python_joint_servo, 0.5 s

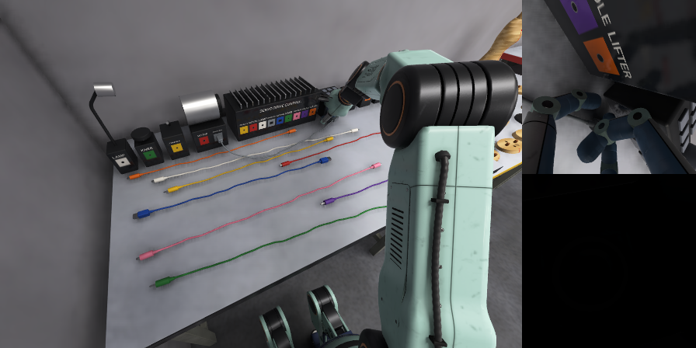R joints 31 27 76 34 32 2, 656 -317 26, 61 -12 -78, 43 -78 45, 25, tips 0 -19 140, -18 -10 95, -18 11 146. Torso joints 45. Base. Camera 90 181 466, 62 -24 -75, -37 -93 0
arm.servo_j([0.548, 0.470, 1.318, 0.598, 0.567, 0.040])
arm.gripper.move(0.025)
arm.move_thumb(0.000, -0.019, 0.140)
arm.move_index(-0.018, -0.010, 0.095)
arm.move_middle(-0.018, 0.011, 0.146)
torso.move(0.045)
base.move(0.000, 0.000, 0.000)

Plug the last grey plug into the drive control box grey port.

arm.servo_j([0.562, 0.458, 1.355, 0.636, 0.554, -0.007])
arm.gripper.move(0.024)
arm.move_middle(-0.017, 0.011, 0.145)
